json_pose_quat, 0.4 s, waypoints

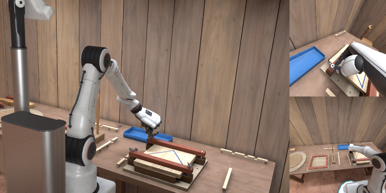R 663 -56 120, 29 9 -95, 29 -96 0, 0, tips 22 58 176, 24 77 178, 9 64 89, -14 61 79, -32 59 72. Base. Camera -825 -661 790, 88 39 -27, 42 -91 6
{"arm": {"position": [0.663, -0.056, 0.120], "rotation": [0.024, -0.977, -0.146, -0.154], "gripper": 0.000, "thumb": [0.022, 0.058, 0.176], "index": [0.024, 0.077, 0.178], "middle": [0.009, 0.064, 0.089], "ring": [-0.014, 0.061, 0.079], "little": [-0.032, 0.059, 0.072]}, "base": [0.000, 0.000, 0.000]}

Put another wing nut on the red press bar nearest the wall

{"arm": {"position": [0.663, -0.055, 0.115], "rotation": [0.017, -0.983, -0.103, -0.154], "thumb": [0.026, 0.074, 0.171], "index": [0.026, 0.061, 0.171], "ring": [-0.015, 0.061, 0.080], "little": [-0.031, 0.059, 0.072]}}
